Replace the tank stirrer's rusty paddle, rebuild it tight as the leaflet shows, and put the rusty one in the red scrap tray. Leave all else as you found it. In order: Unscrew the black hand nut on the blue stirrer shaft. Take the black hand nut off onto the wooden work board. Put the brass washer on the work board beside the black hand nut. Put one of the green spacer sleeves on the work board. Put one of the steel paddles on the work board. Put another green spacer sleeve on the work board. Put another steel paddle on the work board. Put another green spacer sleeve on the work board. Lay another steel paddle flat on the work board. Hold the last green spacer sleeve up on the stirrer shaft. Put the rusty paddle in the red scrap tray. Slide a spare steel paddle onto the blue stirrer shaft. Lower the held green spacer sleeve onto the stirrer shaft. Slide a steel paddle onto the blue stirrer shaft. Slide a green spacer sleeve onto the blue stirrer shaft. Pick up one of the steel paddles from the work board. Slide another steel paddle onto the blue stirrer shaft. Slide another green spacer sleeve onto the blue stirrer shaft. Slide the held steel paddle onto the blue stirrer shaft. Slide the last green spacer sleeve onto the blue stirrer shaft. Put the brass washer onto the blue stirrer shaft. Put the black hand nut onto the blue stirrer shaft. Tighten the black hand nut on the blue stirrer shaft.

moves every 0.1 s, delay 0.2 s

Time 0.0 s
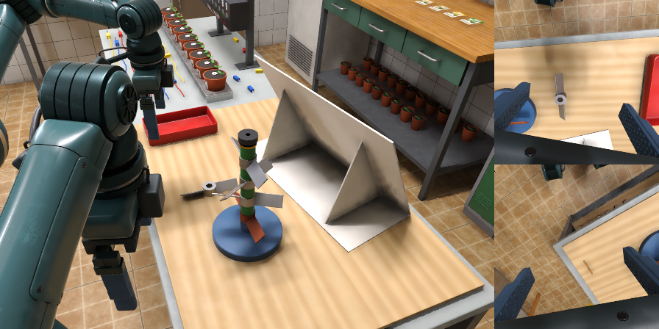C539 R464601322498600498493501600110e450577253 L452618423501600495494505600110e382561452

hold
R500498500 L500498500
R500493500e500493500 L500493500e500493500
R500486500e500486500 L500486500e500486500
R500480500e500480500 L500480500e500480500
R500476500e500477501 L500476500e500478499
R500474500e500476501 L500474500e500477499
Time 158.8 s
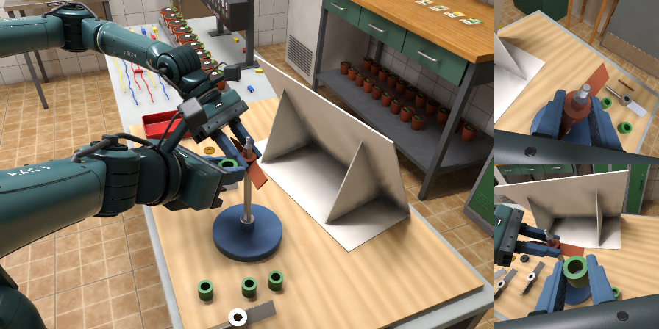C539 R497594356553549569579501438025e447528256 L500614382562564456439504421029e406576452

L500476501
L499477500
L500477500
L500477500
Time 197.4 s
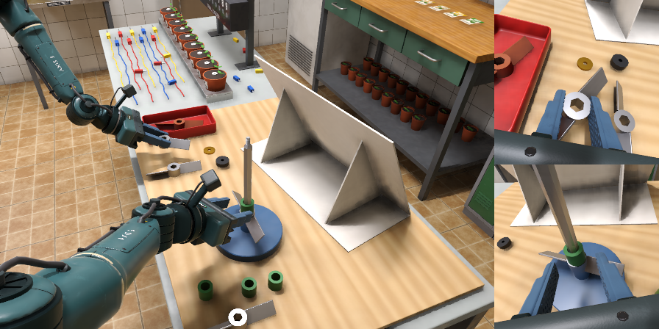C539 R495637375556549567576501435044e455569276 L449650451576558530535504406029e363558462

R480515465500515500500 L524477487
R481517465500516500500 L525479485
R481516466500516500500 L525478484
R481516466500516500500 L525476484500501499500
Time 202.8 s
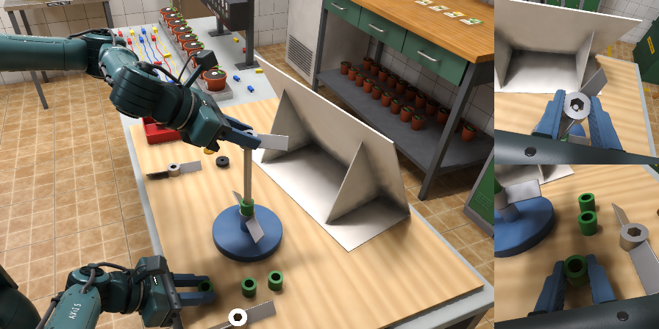C539 R485660347579549537542501409026e450590269 L503604385574558534539503408029e425584435

L499505500
L499505500
L500506500
L500505500
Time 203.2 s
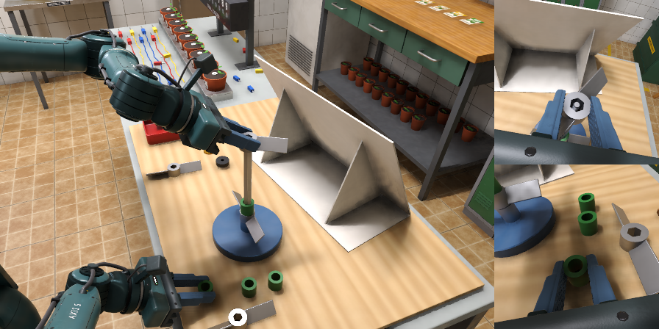C539 R485660347579549537542501409026e450590269 L503606385574557534539504408029e425585435

L501505500
L501504500
L500504500
hold
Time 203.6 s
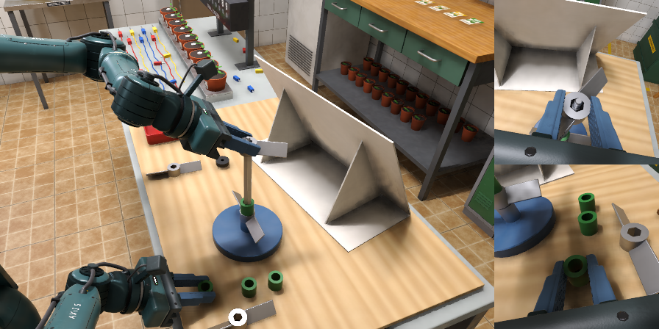C539 R485660347579549537542501409026e450590269 L503608385574558534539504408029e424586435

hold
hold
L500500500
L501502501
L501505501
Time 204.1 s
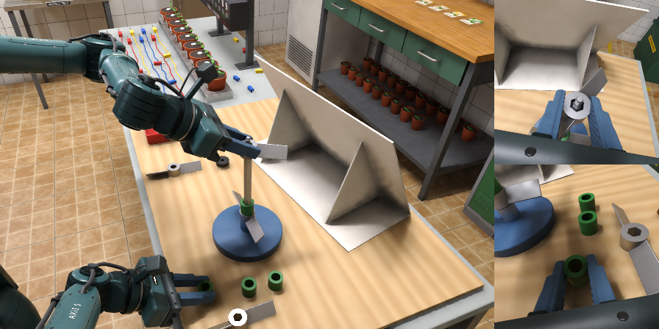C539 R485660347579549537542501409026e450590269 L503609385574558534539503408029e424586435

L501508501
L501513500
L501518499
L500520499
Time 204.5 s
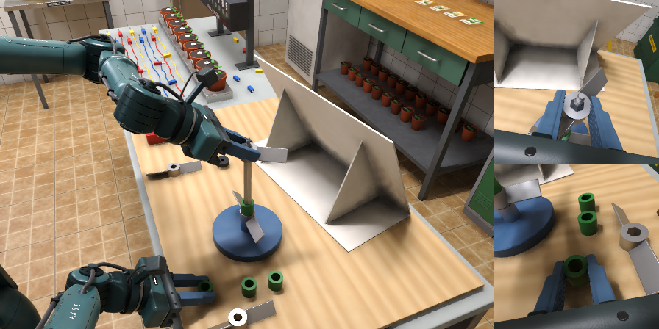C539 R485660347579549537542501409026e450590269 L503612385574558534539504408029e423588435

L500520499
L500521499
L500522499
L500521499
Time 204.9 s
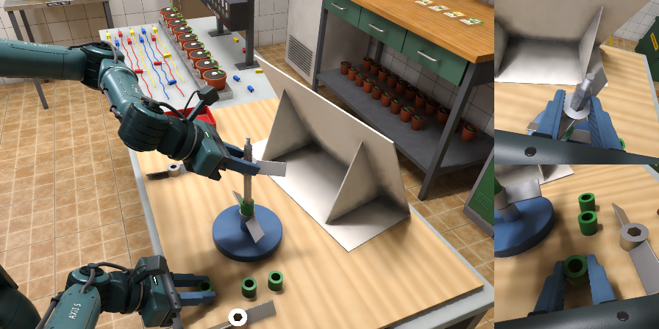C539 R485660347579549537542501409026e450590269 L503621385574557534539504408029e422591435

L500521499
R500500500 L499520499
L499520499
L500520500e499504499
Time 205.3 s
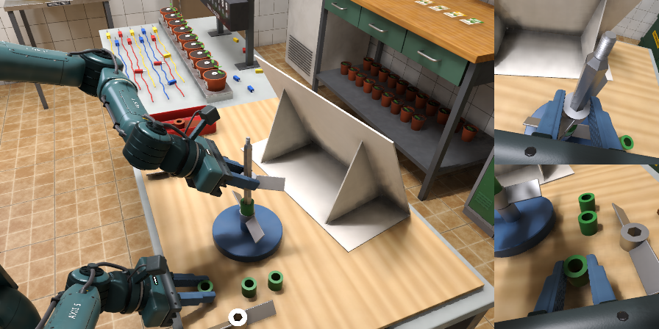C539 R485660347579549537542501409026e450590269 L503630385574557534539504408029e420595434

Re502498503 L501519500
L501513499
L500509499
L500505499
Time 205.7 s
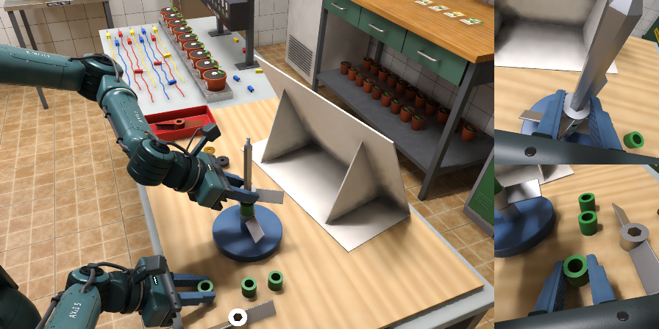C539 R485660347579549537542501409026e450590269 L503637385574558534539504408029e420597433

L500503499
L500501499
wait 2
L500501499500501500514
hold
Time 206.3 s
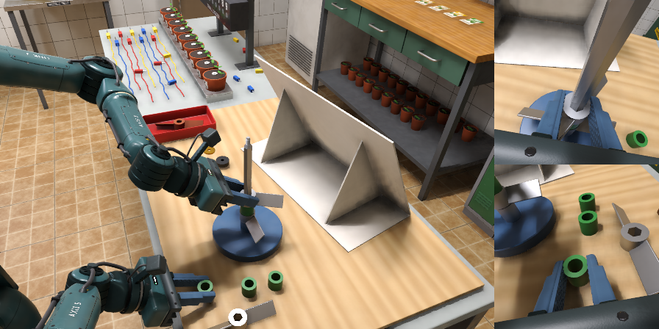C539 R485660347579549537542501409026e450590269 L503639385574557534539504408029e420597433

hold
hold
hold
hold
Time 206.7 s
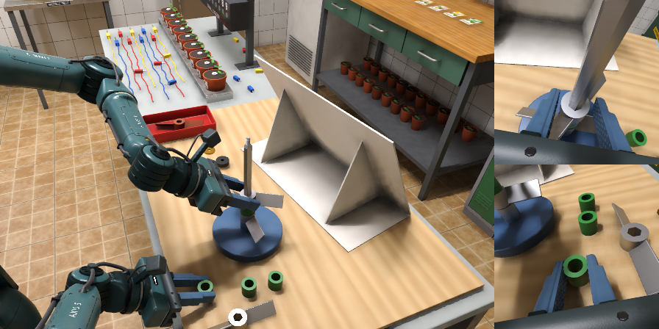C539 R485660347579549537542501409026e450590269 L503639384575557533538504408043e420598433

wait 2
L494496498
L487491496500499500504
L478485496
L471483500500498500497
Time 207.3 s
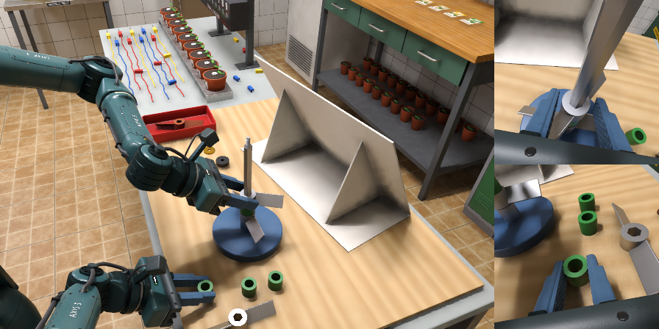C539 R485660347579549537542501409026e450590269 L500637384575557534539504408047e419597434

L469486511500497501500
R500499500 L471491522500495501500
R500493499 L474496529500494500500
R500484499 L475499530500494500500
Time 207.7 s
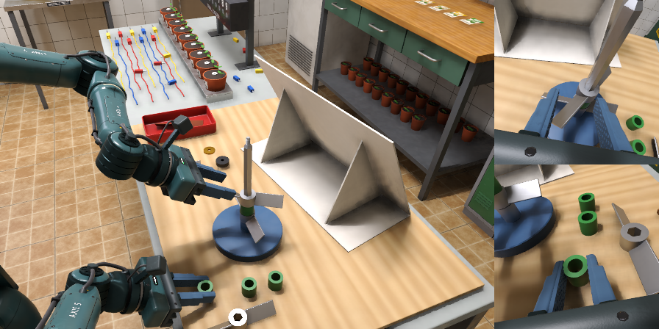C539 R485660347579549537542501409026e450590269 L488632388573558537543504410044e414595439

R501473499 L474501531500494500500
R501466500500499500500 L474503531500493500500
R504461503500497500500 L475507532501492500500
R506460505500495500500 L477512532501492500500
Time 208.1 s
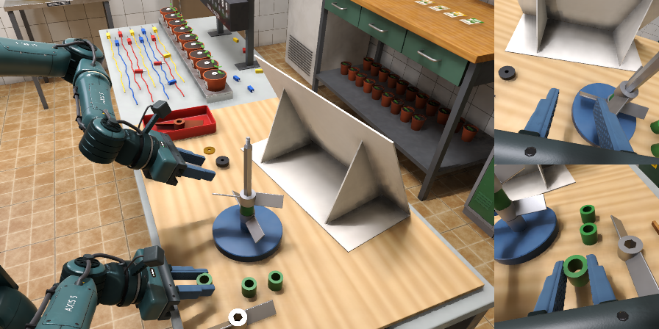C539 R485648347579549538543501410026e452583266 L476632402569558544552503415044e404592448

R509461508500493500500 L479516531500492500500
R511462509500492500500 L479518530500492500500
R512463510500491500500e503466493 L479520529500492500500
R511463508500491499500 L478520528500491500500
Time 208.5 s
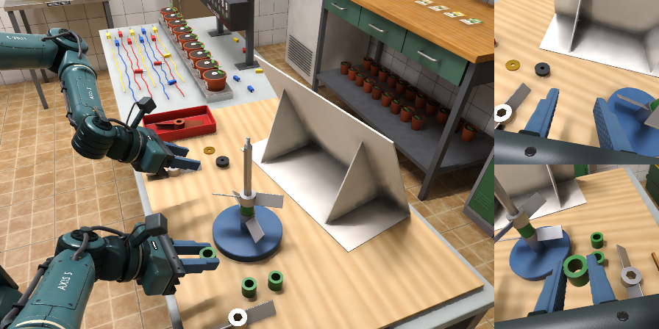C539 R489634350575549545551501414026e455571262 L468638414564557551560504420044e394590453

R510463510500491500500 L479518528500491500500
R509463512500491500500 L480517528500492500500
R508465515500491500500 L482519528500493501500
R506467517500491500500 L484523527500493501500
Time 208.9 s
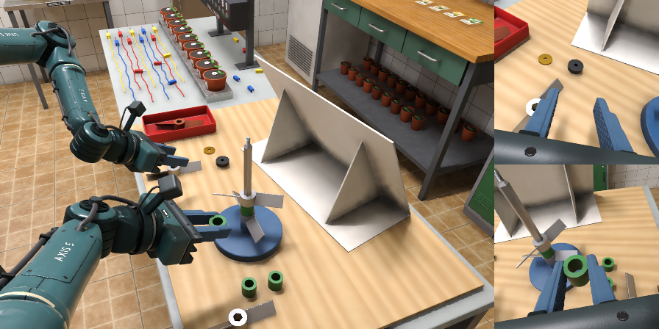C539 R493616356568549555563501422025e455557260 L459646428557557559570503429044e386587457

R505468521500492500500 L491528522500495500500
R505469523500492500500 L498532515500497500500
R505468524500492500500 L502527508
R506467523500492500500 L502518503
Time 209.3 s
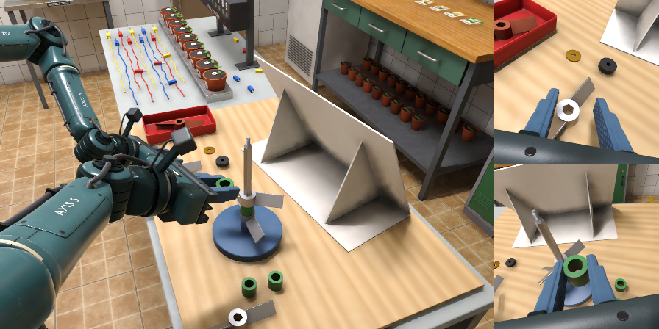C539 R495605364562549562571501429025e454546263 L456657436553558562574504433044e383588457

R507472524500493500500 L501510501
R510479527500494500500 L500506500
R513490532500496500500 L500504501
R515498534 L500503501
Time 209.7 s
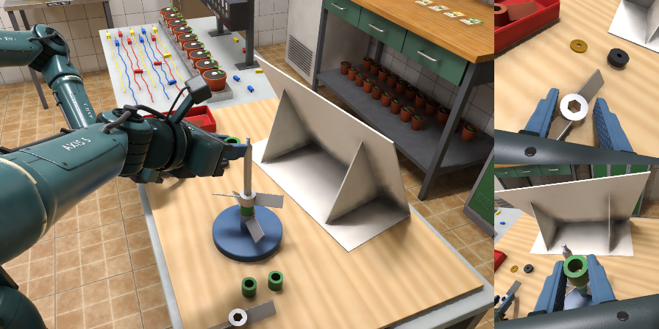C539 R499592376554549568578501437025e451536270 L456663436553558562575504434044e384590456

R512502527
R508503516
R504504506
R502504502
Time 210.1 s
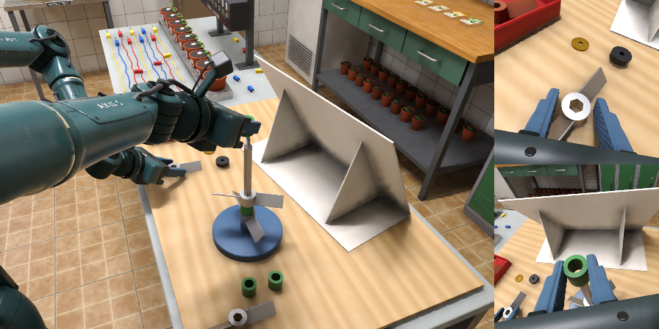C539 R504593386554549569579501438025e451536282 L456663437553558562575504434044e384590456

R500505501
R500506501 L500500500
R500507500
R500507499
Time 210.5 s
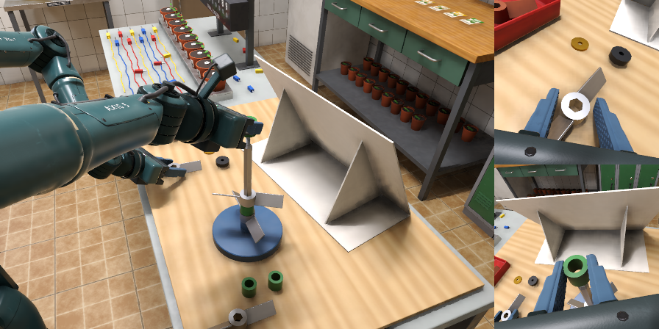C539 R504595387554549569579501438025e451538283 L456663437553558562575504434044e384590456

R499507498
R499508499
R500506500
R501504500
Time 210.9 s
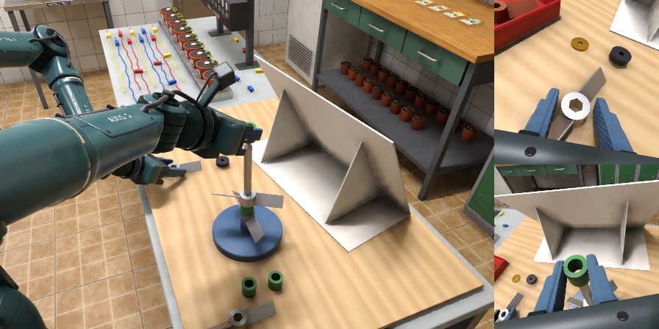C539 R504598386554549569578501438025e452541283 L456663437553558562575504434044e384590456

R500503500
R500503500
hold
hold
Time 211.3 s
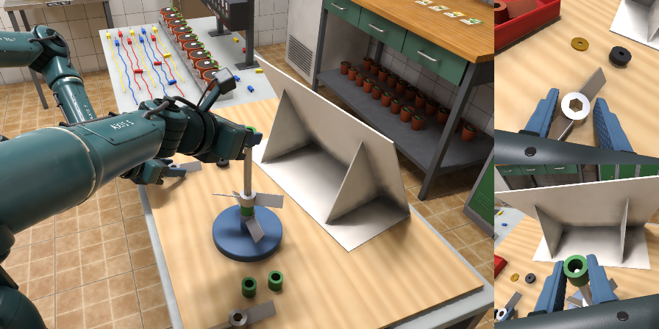C539 R504600386554549569578501438025e452542283 L456663437553558562575504434044e384590456

hold
R499500501 L499501500500500500494
L498502500500500500490
R500501501
R500503500 L499501500500500500466
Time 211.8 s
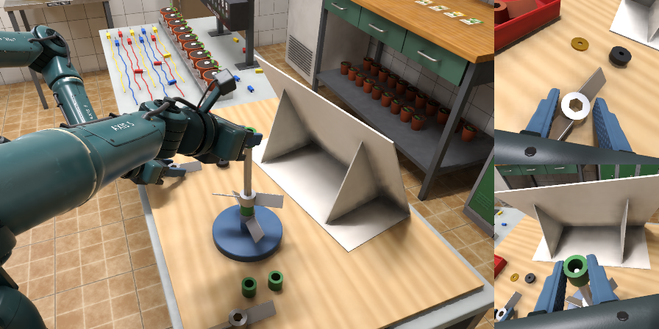C539 R504600386554549569578501438025e452543283 L456663437553558562575504434034e384591456

R500506500
R500507500
R500507500
R500507500
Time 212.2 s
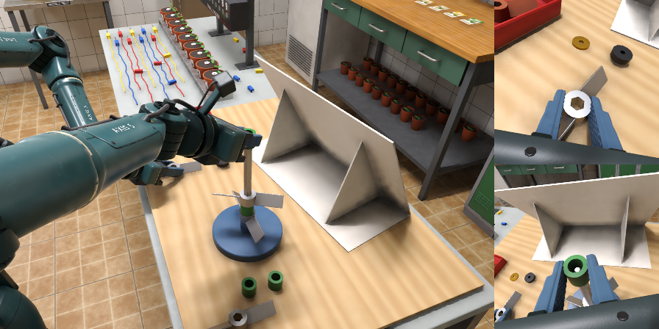C539 R504602386554549569578501438025e453544283 L456664437553558562575504434029e384591456

R500507499
R500506499
R500505500
hold
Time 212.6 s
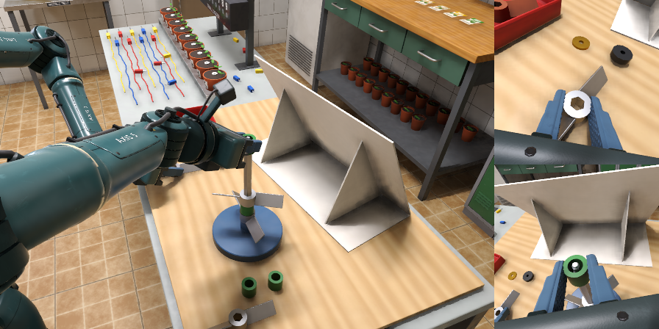C539 R504604386554549569578501438025e453547283 L456664437553558562575504433029e384591456

R500502501
R500501500
hold
hold
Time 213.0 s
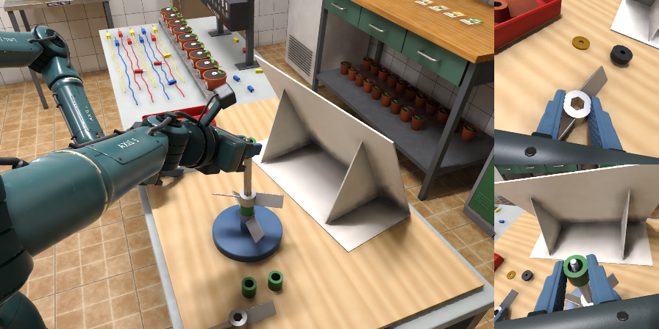C539 R504605386554549569578501438025e453548283 L456664437553558562575504433029e384591456

R500501500
R500502500
R500505501
R500508501
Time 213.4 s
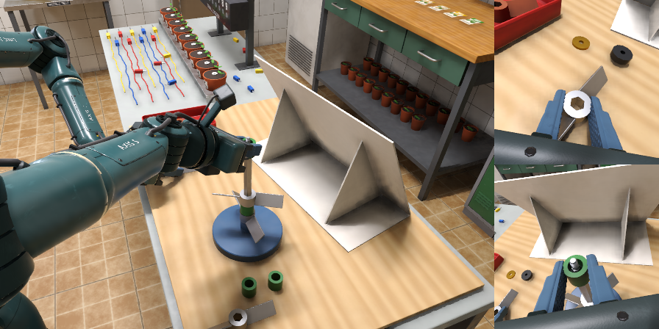C539 R504606386554549569579501438025e454548283 L456664437553558562575504433029e384591456

R499515501
R499521500
R499525501 L500500500
R500525502
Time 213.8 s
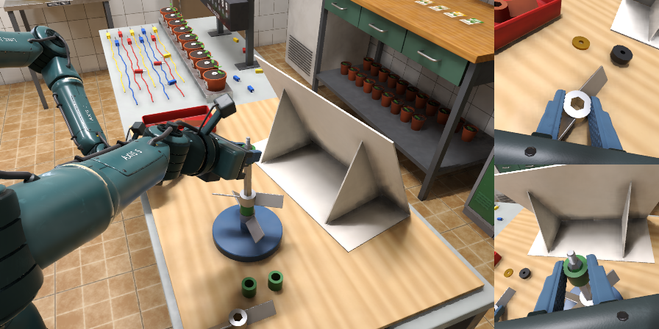C539 R504612386554549569578501438025e454553283 L456664437553558562575504433029e384591456

R500524502
R500524502
R500525501
R501524500
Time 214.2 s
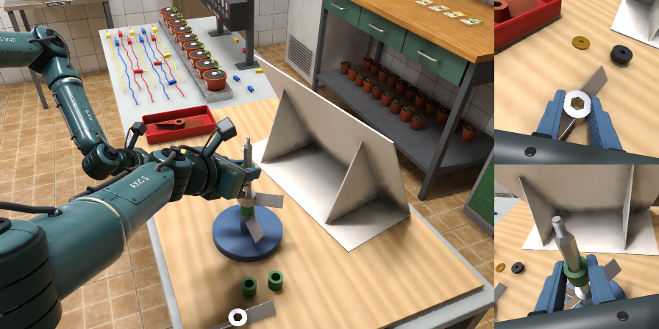C539 R504623387554549568578501438025e455562284 L455664437553558562575504433029e384591456

R500518500
R500510500
R500504500
R500503500
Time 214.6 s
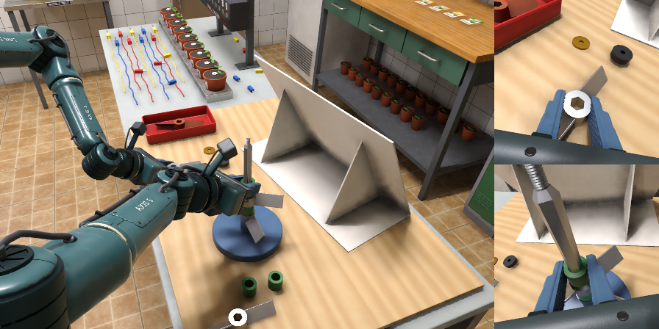C539 R504629387554549569579501438025e454569284 L455664437553558562575504434029e384591456

hold
hold
hold
R500500500500499500517
hold
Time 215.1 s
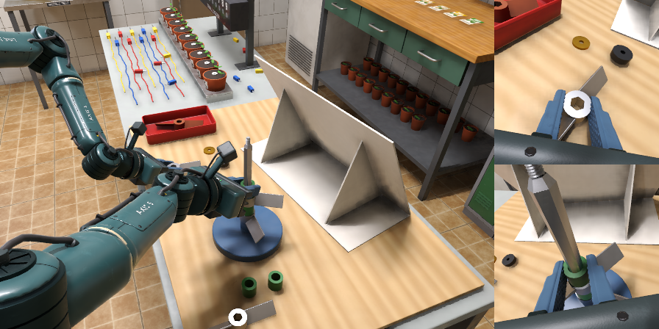C539 R504630387554549569578501438025e454570284 L455664437553558562575504434029e384591456

hold
hold
hold
hold
